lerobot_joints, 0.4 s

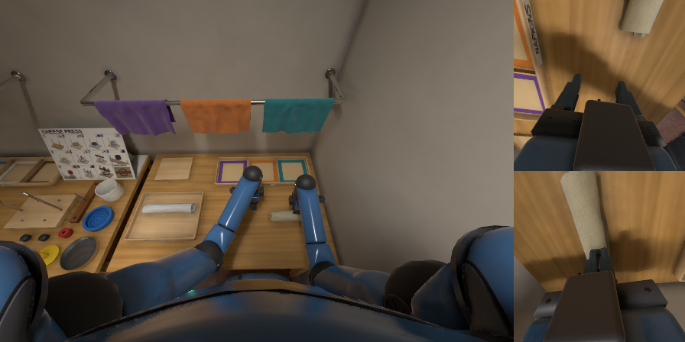R joints -2 4 100 0 -107 -87, 446 -204 61, -6 0 -100, 100 -3 -6, 8. L joints -28 18 86 0 -104 -64, 489 2 85, 0 0 -100, -100 3 0, 66. Torso joints 740. Base. Camera 104 -2 857, 59 -2 -81, -3 -100 0
{"right_j1.pos": -1.8, "right_j2.pos": 3.9, "right_j3.pos": 99.9, "right_j4.pos": 0.2, "right_j5.pos": -107.0, "right_j6.pos": -86.6, "right_grip.pos": 9, "left_j1.pos": -27.6, "left_j2.pos": 17.5, "left_j3.pos": 86.1, "left_j4.pos": 0.0, "left_j5.pos": -103.7, "left_j6.pos": -64.0, "left_grip.pos": 70, "t1.pos": 740.3, "forward.pos": 0.0, "left.pos": 0.0, "turn_left.pos": 0.0}

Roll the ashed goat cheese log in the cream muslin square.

{"right_j1.pos": -2.1, "right_j2.pos": -2.0, "right_j3.pos": 107.3, "right_j4.pos": 0.0, "right_j5.pos": -105.5, "right_j6.pos": -86.3, "right_grip.pos": 12, "left_j1.pos": -27.6, "left_j2.pos": 17.5, "left_j3.pos": 86.0, "left_j4.pos": 0.0, "left_j5.pos": -103.6, "left_j6.pos": -64.0, "left_grip.pos": 70, "t1.pos": 740.4, "forward.pos": 0.1, "left.pos": 0.0, "turn_left.pos": 0.0}
